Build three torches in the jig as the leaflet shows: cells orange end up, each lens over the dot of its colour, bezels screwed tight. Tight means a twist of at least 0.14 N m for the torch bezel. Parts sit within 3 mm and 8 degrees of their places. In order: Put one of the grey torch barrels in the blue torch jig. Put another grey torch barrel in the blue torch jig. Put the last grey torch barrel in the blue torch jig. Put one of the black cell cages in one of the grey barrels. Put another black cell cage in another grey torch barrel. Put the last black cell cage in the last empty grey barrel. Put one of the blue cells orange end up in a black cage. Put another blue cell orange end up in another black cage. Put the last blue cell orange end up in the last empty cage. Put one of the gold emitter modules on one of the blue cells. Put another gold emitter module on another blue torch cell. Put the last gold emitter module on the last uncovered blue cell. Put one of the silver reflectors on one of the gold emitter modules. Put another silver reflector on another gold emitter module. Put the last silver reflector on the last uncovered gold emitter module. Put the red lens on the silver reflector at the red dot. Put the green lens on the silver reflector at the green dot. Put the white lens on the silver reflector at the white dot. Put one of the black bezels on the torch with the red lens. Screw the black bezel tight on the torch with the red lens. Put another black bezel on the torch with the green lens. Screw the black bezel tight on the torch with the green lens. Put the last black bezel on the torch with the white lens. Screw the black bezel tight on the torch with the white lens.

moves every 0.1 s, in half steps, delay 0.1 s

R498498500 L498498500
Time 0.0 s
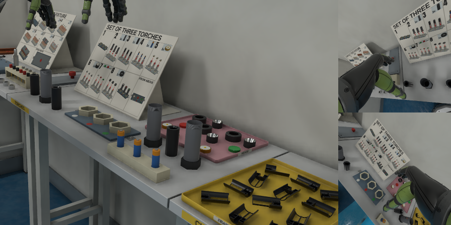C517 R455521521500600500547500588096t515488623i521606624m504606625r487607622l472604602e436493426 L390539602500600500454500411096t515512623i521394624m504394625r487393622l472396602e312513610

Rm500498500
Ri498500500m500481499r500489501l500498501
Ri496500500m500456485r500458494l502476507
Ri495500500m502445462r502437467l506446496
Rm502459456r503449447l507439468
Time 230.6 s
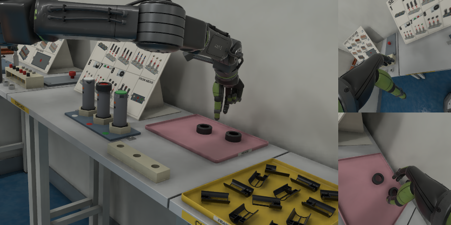C517 R550585521499600500526500596057t515511624i524583626m506583625r490540566l478539560e498519443 L362558581500600500455500411096t515512623i521394624m504394625r487393622l472396602e274519567

R536530492500492498500
R518522495
R506510498
hold
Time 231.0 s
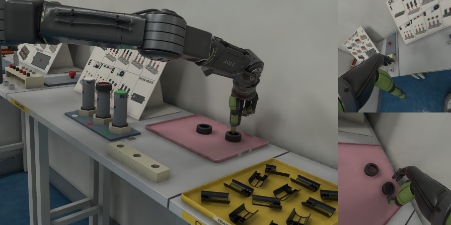C517 R555591520500600500523500597057t515511624i524583626m506583625r490540566l478539560e498522449 L362558581500600500455500411096t515512623i521394624m504394625r487393622l472396602e274519567

R496498500
hold
hold
R498504500
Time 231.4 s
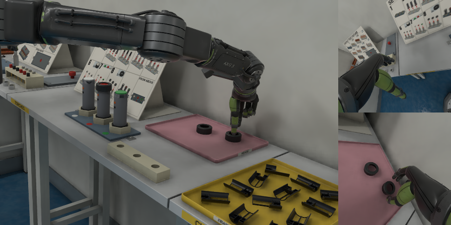C517 R555591520500600500523500597057t515511624i524583626m506583625r490540566l478539560e498522449 L362558581500600500455500411096t515512623i521394624m504394625r487393622l472396602e274519567

R496512502
R496518504500498500500
R496520502
R496516500
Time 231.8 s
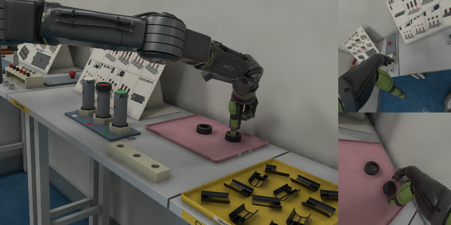C517 R555595521500600500522500598057t515511624i524583626m506583625r490540566l478539560e498525451 L362558581500600500455500411096t515512623i521394624m504394625r487393622l472396602e274519567

R496510500t500506500i500494500m500494500
R498504500t500502500i500499500m500499500
R498502500t500508500i499497500m500497500r500500499l501501499
Rt500504500i500495500m500495500r499500500l501500500
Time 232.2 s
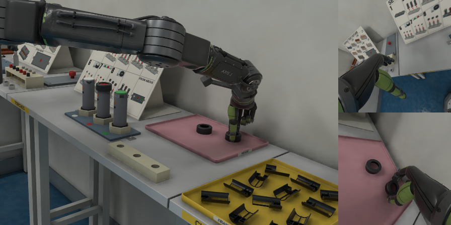C517 R555597521500600500522500598051t515514624i524580626m506580625r490540566l478539560e498526452 L362558581500600500455500411096t515512623i521394624m504394625r487393622l472396602e274519567

Rt500504500m500495500
Rt500503500i500494500m500495500r500500501
Rt500501500i500499500m500499500
R498490498t500508499i499496499m500497499r500501499l500501499
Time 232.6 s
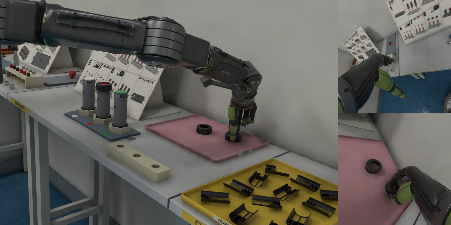C517 R555597521500600500522500598044t515517625i524575626m506576625r490540566l479539560e498526452 L362558581500600500455500411096t515512623i521394624m504394625r487393622l472396602e274519567

R496482498t501515497i499494498m500494498r500500497l500500497
R492464498500498500500t501518496i499492498m500493498l501500497
R482448499500494500500r500500497l501500497
R460438498500482500500t501517497i499490499m500492498r500500497l501501497
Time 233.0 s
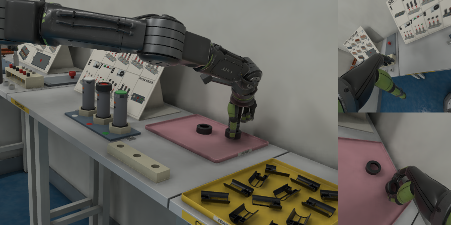C517 R554592521500600500521500598041t515520624i524575625m506575625r490540563l479539557e498523448 L362558581500600500455500411096t515512623i521394624m504394625r487393622l472396602e274519567

R436434499500470500500r500500497
R416440500500458500500r500500497l500500498
R404448499500450500500r500500497l500500498e496484464
R400454499500448500500e493486472
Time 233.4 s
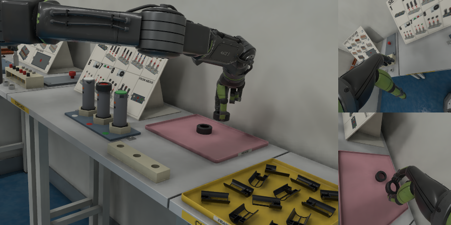C517 R539580521500600500495500600041t515519624i524575625m506575625r490540560l479540554e497518439 L362558581500600500455500411096t515512623i521394624m504394625r487393622l472396602e274519567

R398458499500446502500r500501498l500501498e495490480
R396462499500446502500e495494486
R396460499500446502500e500494496
R396460499500446500500r500501499l500501499e500494500
